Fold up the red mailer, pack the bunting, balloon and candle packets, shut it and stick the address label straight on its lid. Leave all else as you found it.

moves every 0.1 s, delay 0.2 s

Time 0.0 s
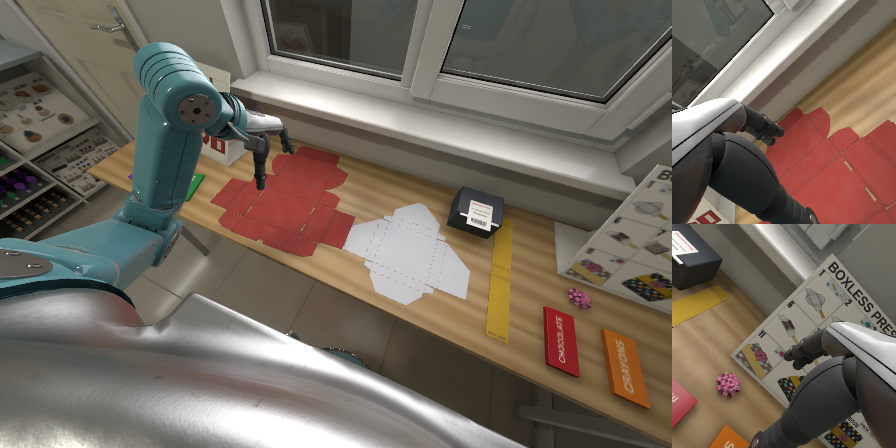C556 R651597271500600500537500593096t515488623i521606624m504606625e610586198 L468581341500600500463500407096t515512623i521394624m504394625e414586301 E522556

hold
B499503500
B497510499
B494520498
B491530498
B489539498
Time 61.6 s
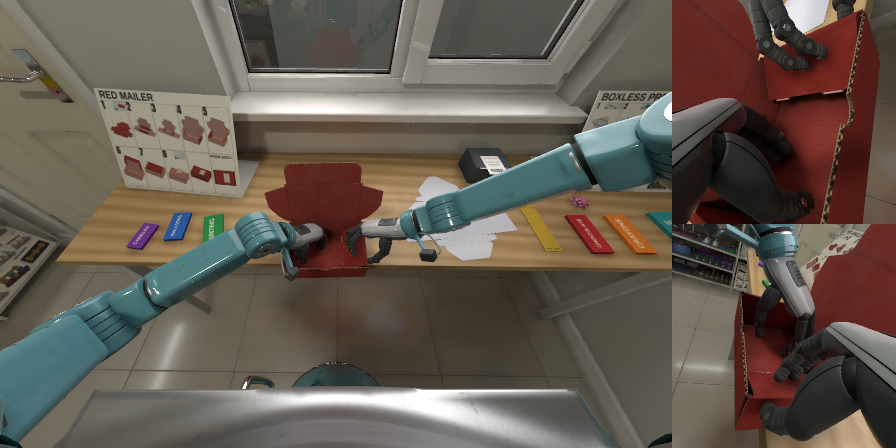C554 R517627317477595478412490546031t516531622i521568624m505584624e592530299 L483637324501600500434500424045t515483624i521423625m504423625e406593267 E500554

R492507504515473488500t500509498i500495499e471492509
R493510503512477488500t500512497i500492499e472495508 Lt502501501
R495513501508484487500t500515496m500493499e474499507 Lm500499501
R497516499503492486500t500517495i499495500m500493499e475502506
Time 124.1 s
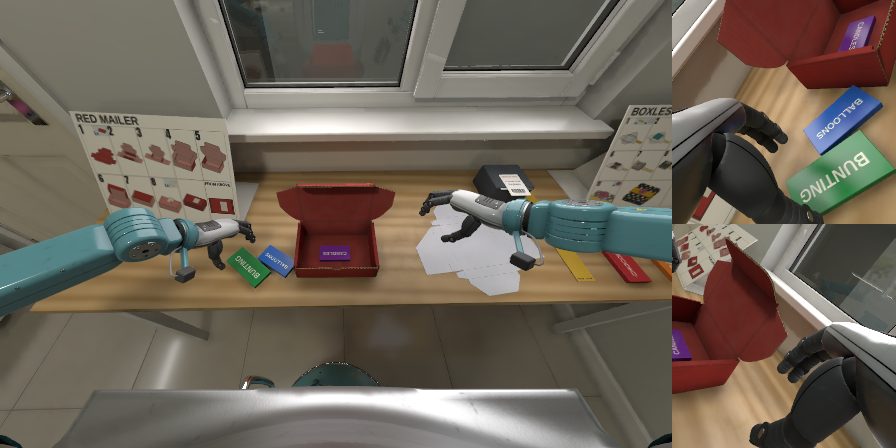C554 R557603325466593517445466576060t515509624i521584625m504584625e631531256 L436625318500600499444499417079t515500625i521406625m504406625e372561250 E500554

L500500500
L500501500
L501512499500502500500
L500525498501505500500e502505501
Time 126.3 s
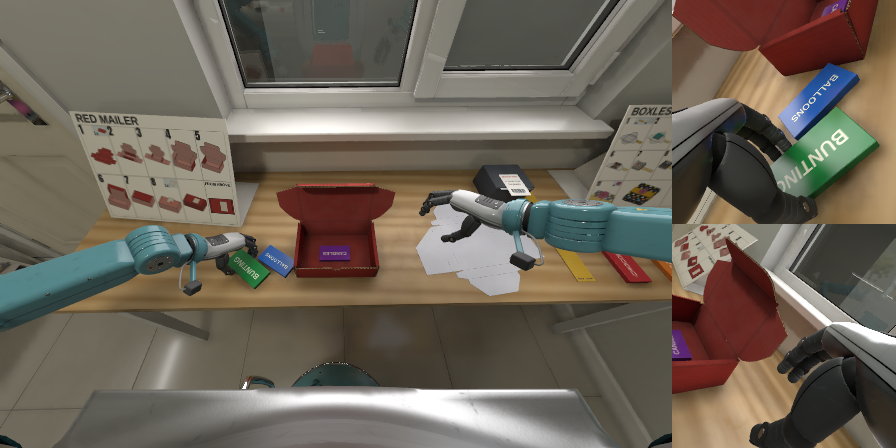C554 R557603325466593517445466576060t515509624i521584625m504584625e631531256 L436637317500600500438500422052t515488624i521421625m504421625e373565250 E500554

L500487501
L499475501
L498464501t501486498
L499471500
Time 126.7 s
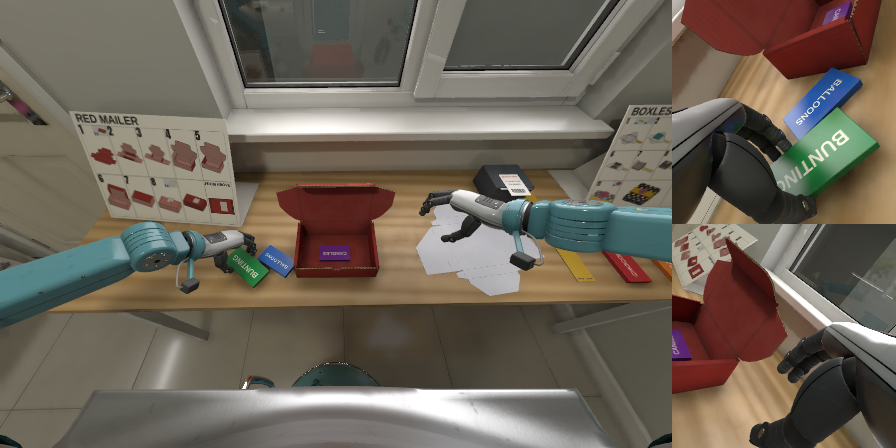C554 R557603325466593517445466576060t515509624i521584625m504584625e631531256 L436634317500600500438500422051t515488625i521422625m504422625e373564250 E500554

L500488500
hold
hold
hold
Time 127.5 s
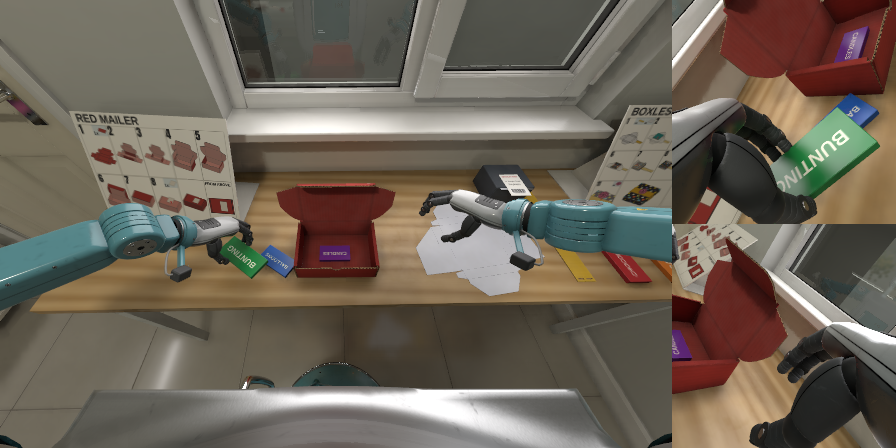C554 R557603325466593517445466576060t515509624i521584625m504584625e631531256 L440619318500600500445500417051t515488624i521422625m504422625e371560250 E500554

L561488507500483500500
L563494508500484500500e561536549
L562499508500485501500
L560503507500485501500
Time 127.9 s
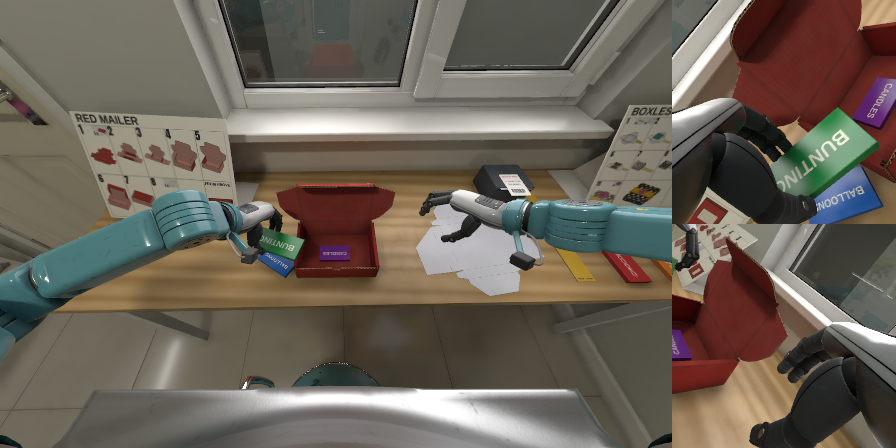C554 R557603325466593517445466576060t515509624i521584625m504584625e631531256 L464611320501600500469500405051t515488624i521422625m504422625e386574266 E500554

L558510506500482500500
L554517506501481500500
L535527503501488500500e541513503
L513535500e511510493
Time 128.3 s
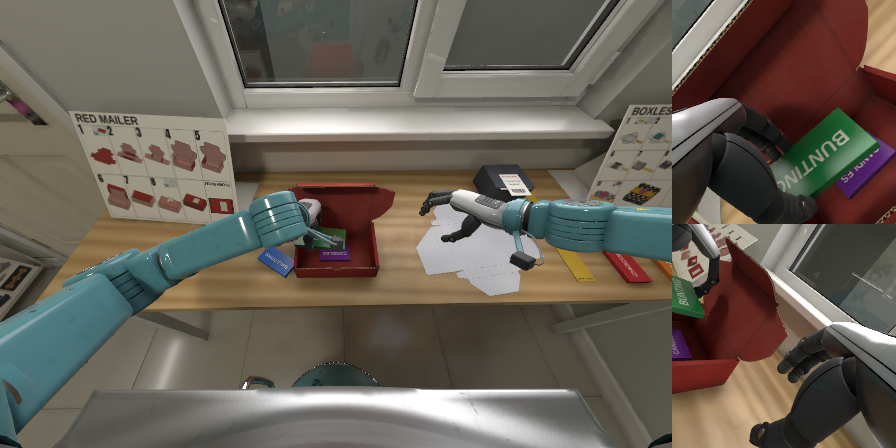C554 R557603325466593517445466576060t515509624i521584625m504584625e631531256 L486612323500600500490500400051t515488624i521422625m504422625e415585281 E500554

L500534500e497509490
L498528501e496507491
L499520501
L499514501
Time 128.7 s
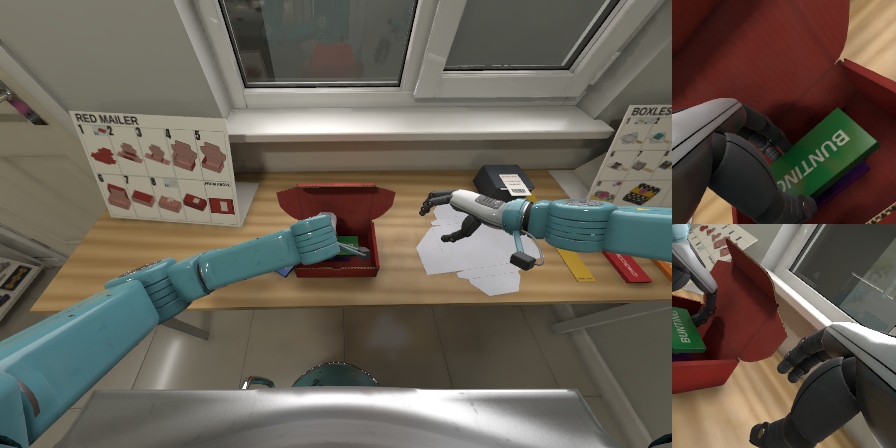C554 R557603325466593517445466576060t515509624i521584625m504584625e631531256 L495626324500600501501501400051t515488624i521422625m504422625e425590280 E500554

L500510501
L500508501t500489499i499507499m500504499
Lt500496500i500502500m500501500
L500501500t500501500i500499500m500499500
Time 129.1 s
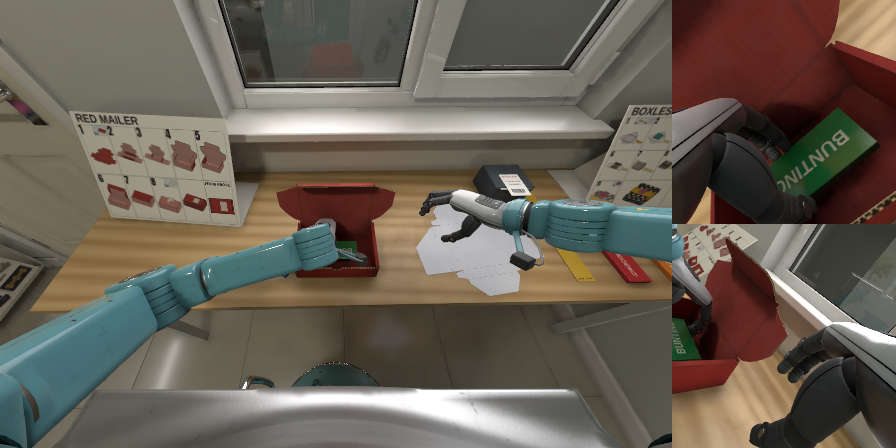C554 R557603325466593517445466576060t515509624i521584625m504584625e631531256 L494632325500600501501501400051t515488624i521422625m504422625e424592278 E500554

Lt500501500i500499500m500499500
Lt500502500i500498500m500498500
Lt500502500i500498500m500497500
Lt500505500i500494500m500493500
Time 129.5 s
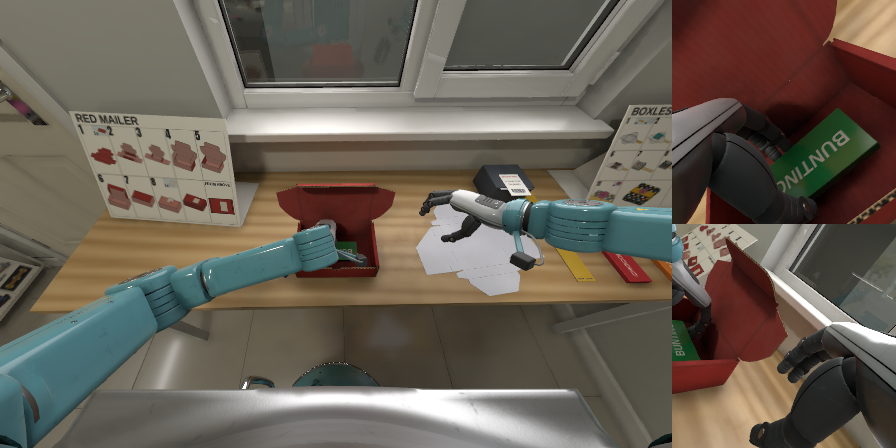C554 R557603325466593517445466576060t515509624i521584625m504584625e631531256 L494633325500600501501501400054t515489624i521420625m504420626e424592278 E500554

Li500493500m500493500
Lt500503500i500495500
hold
hold
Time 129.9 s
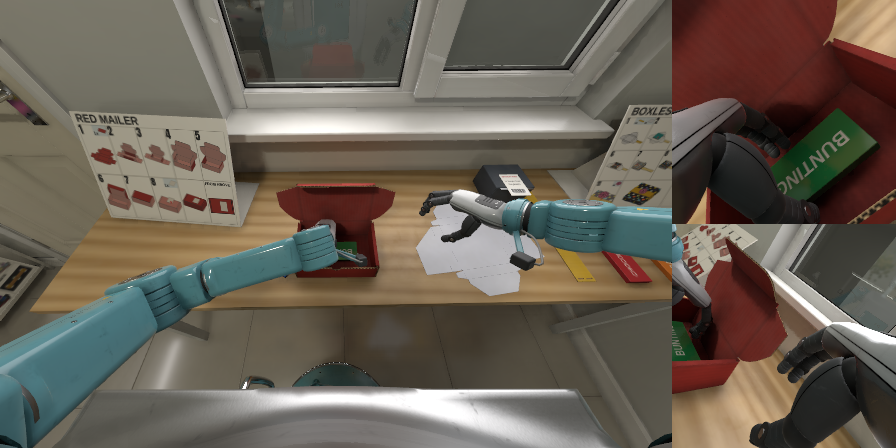C554 R557603325466593517445466576060t515509624i521584625m504584625e631531256 L494633325500600501501501400065t515494624i521414625m504414626e424592278 E500554

hold
L500488500
L500475500t500499500
L501465498
L498462495500501500500t500501500i500498500m500499500e499489512
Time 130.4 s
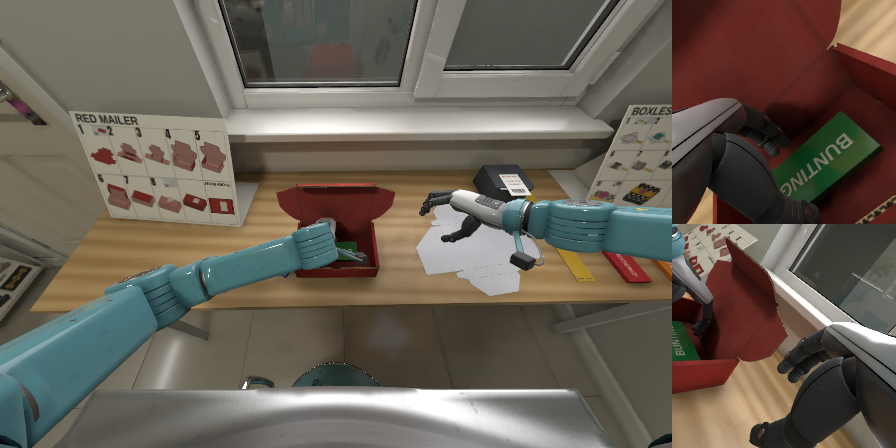C554 R557603325466593517445466576060t515509624i521584625m504584625e631531256 L494629325500600501501501400066t515494624i521413625m504412626e424592278 E500554

L485463493499510500500e478484509
L469468494499520500500t500502500i500497500m500498500
L456482495499522500500t500502500
L449497497500519501500t500503500i500498500m500497500
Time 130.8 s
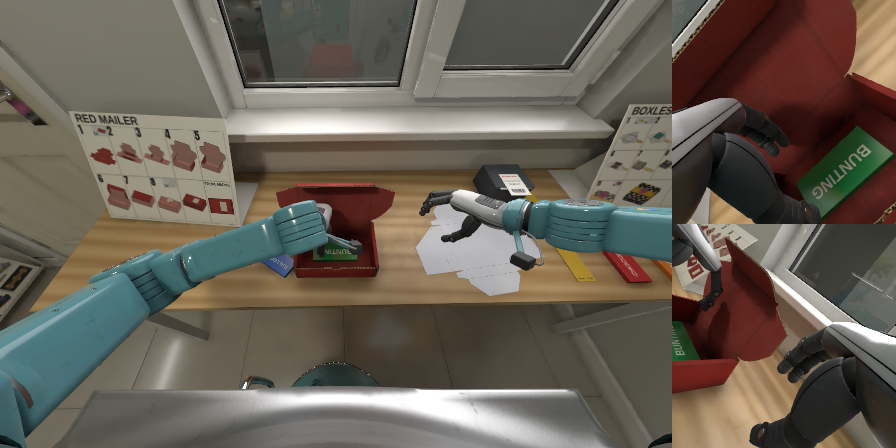C554 R557603325466593517445466576060t515509624i521584625m504584625e631531256 L490614323500600500491500400068t515495624i521412625m504412626e421587282 E500554

L448509498500518501500
L451516498499517500500t500503500i500498500m500497500
L457526498499517500500i500498500
L465532499499516500500
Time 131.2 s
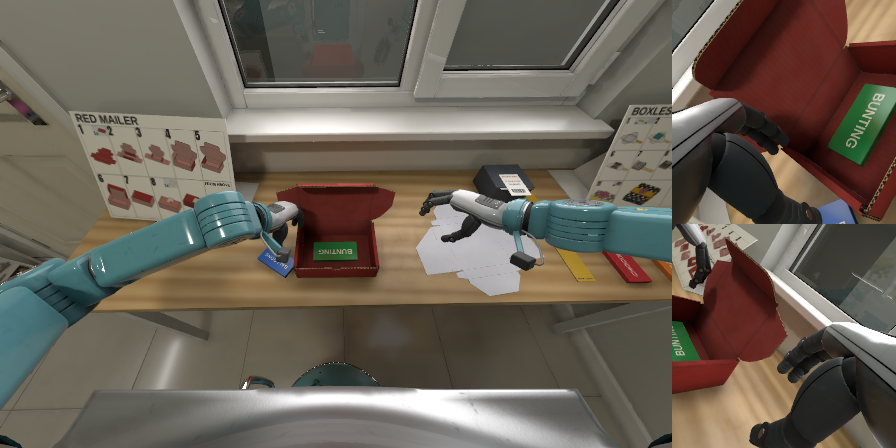C554 R557603325466593517445466576060t515509624i521584625m504584625e631531256 L470614321499600501463500407073t515497624i521410625m504409626e396579274 E500554

L479523500500510500500
L493508500500504499500
L500501500
L500500500500500500500
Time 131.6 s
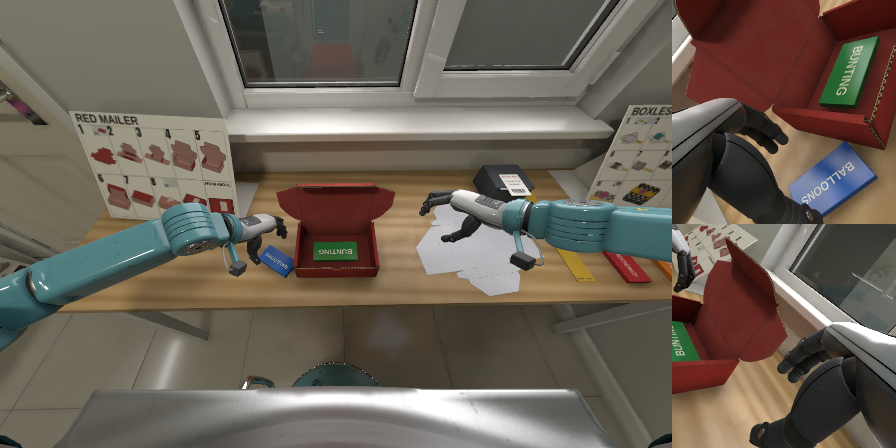C554 R557603325466593517445466576060t515509624i521584625m504584625e631531256 L458624321500600500446500416076t515499624i521408625m504407626e383573262 E500554

L500500500
L501508500
L502523500e504507499
L502530499
L501525499
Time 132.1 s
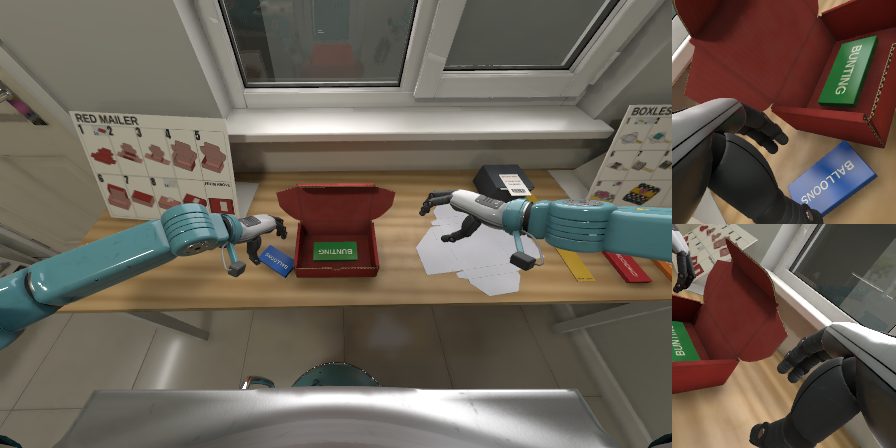C554 R557603325466593517445466576060t515509624i521584625m504584625e631531256 L458625321500600500446500416076t515499624i521408625m504407626e383573262 E500554

L500517499
L499512499
L499508499
hold
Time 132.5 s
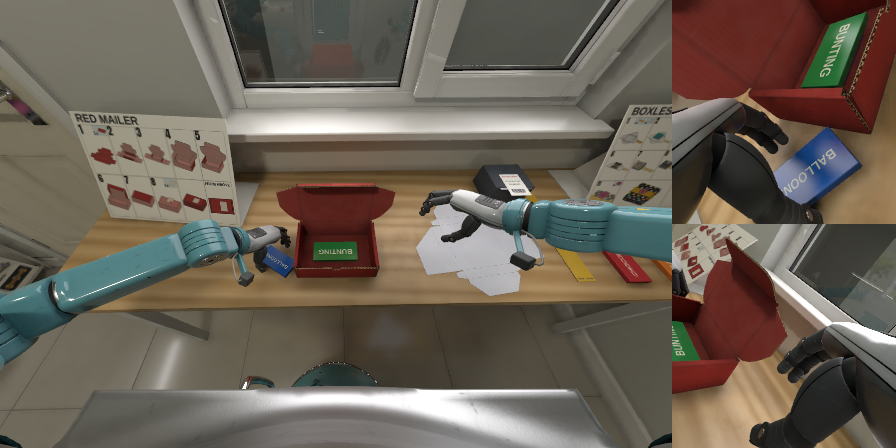C554 R557603325466593517445466576060t515509624i521584625m504584625e631531256 L458635321500600500446500416076t515499624i521408625m504407626e384577261 E500554

L500501500
Lt500498500i500503500m500503500
Lt500492500i500508500m500508500
Lt500488500i500512500m500512500
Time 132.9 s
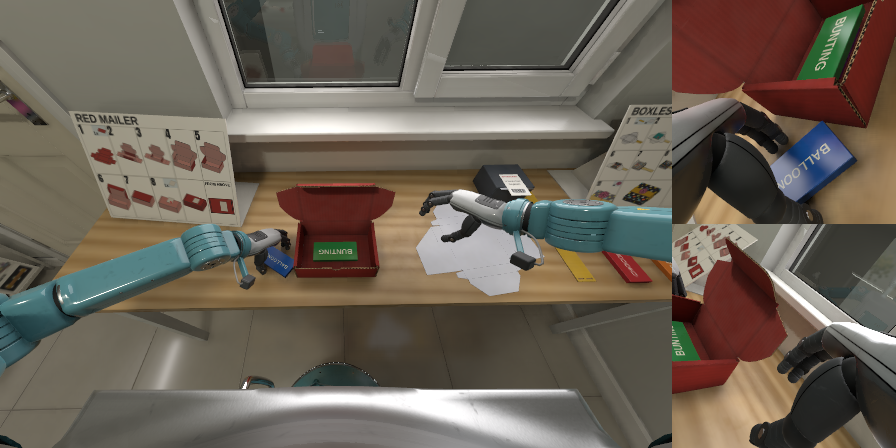C554 R557603325466593517445466576060t515509624i521584625m504584625e631531256 L458637320500600500446500416076t515499624i521408625m504407626e385578260 E500554

Lt500489500i500512500m500512500
Lt500489500i500512500m500512500
Lt500490500i500511500m500512500
Lt500502500i500500499m500506500
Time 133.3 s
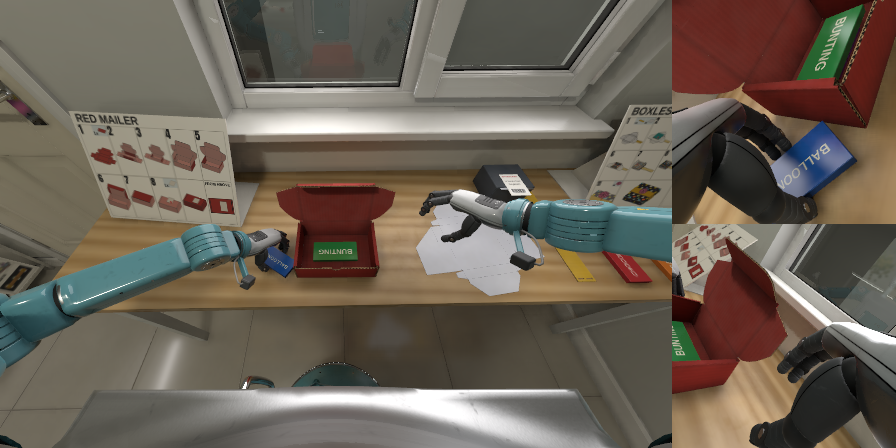C554 R557603325466593517445466576060t515509624i521584625m504584625e631531256 L458637320500600500446500416053t515488625i521421625m504420626e385578260 E500554

Lt501497499i500502499m500500499
Lt501491499i500504499m501500499
Lt501485498i500508499m501501498
L500499500m500503499
L497493500t500486498i499510499m500506499
